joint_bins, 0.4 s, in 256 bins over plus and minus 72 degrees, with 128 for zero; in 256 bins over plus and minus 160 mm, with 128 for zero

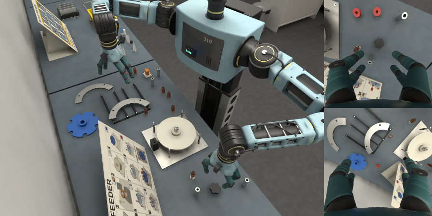R joints 100 58 -81 119 -77 102 133, 399 -201 1152, 0 0 -100, -34 94 0, 112, tips 19 -66 131, 19 66 131, -19 66 131, -19 -66 131. L joints 62 83 -70 123 83 -85 -50, 381 334 1000, 0 0 -100, 0 100 0, 60, tips 19 38 131, 19 -38 131, -19 -38 131, -19 38 131. Torso joints 781. Base. Camera 749 446 1753, -45 -48 -76, -72 70 -2

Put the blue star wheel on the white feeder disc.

123 129 125 122 121 125 116 208 128 138 128 128 118 128 128 118 128 128 138 128 128 128 128 128 128 128 128 138 128 128 128 128 128 128 128 128 128 128 128 128 128 128 128 128
